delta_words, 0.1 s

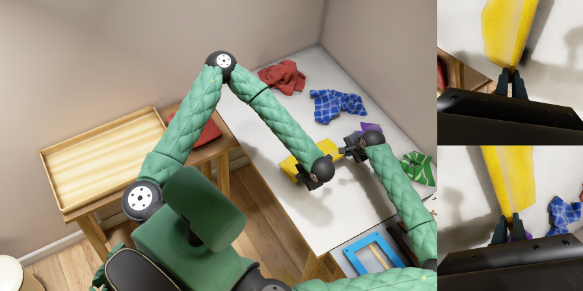R 452 1546 1042, -23 89 40, -45 -46 76, 13. L 257 1548 927, -24 89 40, 45 46 -76, 9. Base. Camera 1620, -3 82 57, 100 4 0

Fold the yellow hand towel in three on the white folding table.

R right 9 down 13 near 13 tipaway 3 tipleft 2 close 6 L right 8 down 13 near 14 tipaway 3 tipleft 2 close 4
